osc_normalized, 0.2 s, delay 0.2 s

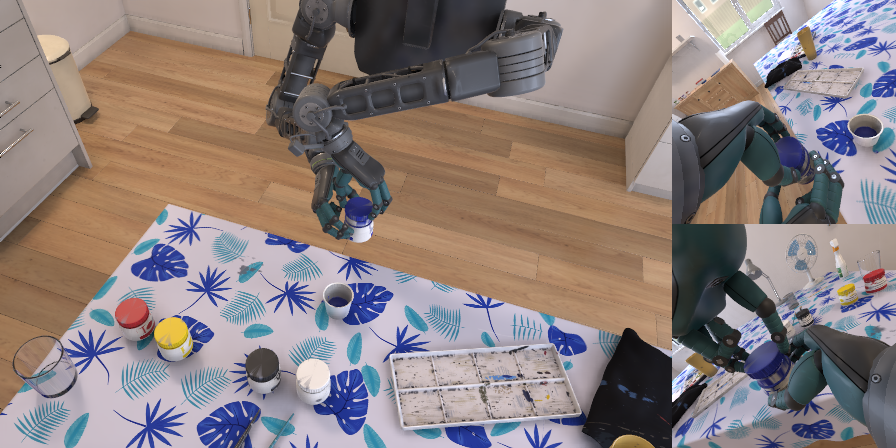R 498 -6 105, 28 86 -42, 95 -31 0, 52, tips 15 12 124, 25 78 125, 6 80 125, -10 43 56. L 501 1 156, 4 3 -100, -9 -100 -3, 49, tips 16 -12 124, 25 -76 125, 7 -77 125, -10 -43 56. Base. Camera 1212 184 919, -64 -21 -74, -34 94 2

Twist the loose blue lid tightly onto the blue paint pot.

[0.000, 0.000, 0.000, 0.000, 0.000, 0.000, 0.22, 0.000, 0.000, 0.000, 0.000, 0.000, 0.000, 0.000, 0.000, 0.000, 0.000, 0.000, 0.000, -0.002, -0.001, -0.027, 0.000, 0.000, 0.000, 0.27, 0.000, 0.000, 0.000, 0.000, 0.000, 0.000, 0.000, 0.000, 0.000, 0.000, 0.000, 0.000, 0.000, 0.000, 0.000]
